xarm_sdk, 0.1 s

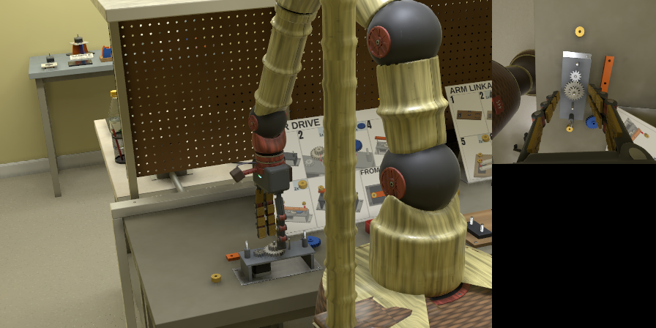R 463 61 92, -1 0 -100, 100 -1 -1, 63. Base. Camera -763 663 783, 86 -38 -35, -42 -91 -5
arm.set_servo_cartesian([463.4, 61.1, 92.0, -179.5, 0.2, 89.5])
arm.set_gripper_position(408)
base.move(0.0, 0.0, 0.0)

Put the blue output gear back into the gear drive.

arm.set_servo_cartesian([468.4, 49.5, 116.4, -179.4, 0.3, 88.2])
base.move(0.0, 0.1, 0.0)
